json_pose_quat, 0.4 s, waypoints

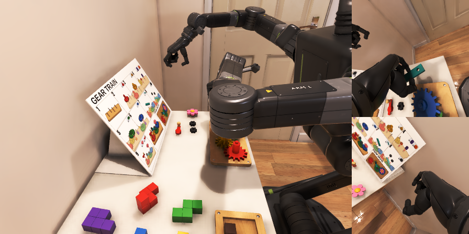R 557 -340 943, 0 1 -100, 94 33 0, 29, tips 16 17 107, 16 77 108, 6 44 74, -10 40 66, -21 39 60. L 361 -161 838, 0 0 -100, -30 95 0, 10, tips 18 -29 107, 18 -63 108, 6 -45 63, -10 -43 56, -22 -42 51. Base. Camera 460 637 1235, 10 -86 -50, -99 -9 -4
{"right": {"position": [0.557, -0.340, 0.943], "rotation": [0.001, -0.579, -0.815, -0.003], "gripper": 0.029, "thumb": [0.016, 0.017, 0.107], "index": [0.016, 0.077, 0.108], "middle": [0.006, 0.044, 0.074], "ring": [-0.010, 0.040, 0.066], "little": [-0.021, 0.039, 0.060]}, "left": {"position": [0.361, -0.161, 0.838], "rotation": [0.001, 0.154, -0.988, 0.002], "gripper": 0.010, "thumb": [0.018, -0.029, 0.107], "index": [0.018, -0.063, 0.108], "middle": [0.006, -0.045, 0.063], "ring": [-0.010, -0.043, 0.056], "little": [-0.022, -0.042, 0.051]}, "base": [0.000, 0.000, 0.000]}

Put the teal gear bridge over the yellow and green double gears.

{"right": {"position": [0.558, -0.340, 0.943], "rotation": [-0.002, -0.578, -0.816, -0.003], "thumb": [0.016, 0.017, 0.106], "index": [0.015, 0.079, 0.108], "ring": [-0.010, 0.040, 0.065], "little": [-0.021, 0.039, 0.059]}, "left": {"position": [0.354, -0.096, 0.841], "rotation": [0.003, 0.297, -0.955, 0.001], "gripper": 0.000, "thumb": [0.019, -0.039, 0.102], "index": [0.020, -0.052, 0.102], "middle": [0.006, -0.044, 0.063], "ring": [-0.010, -0.044, 0.056]}, "base": [0.000, -0.001, 0.000]}
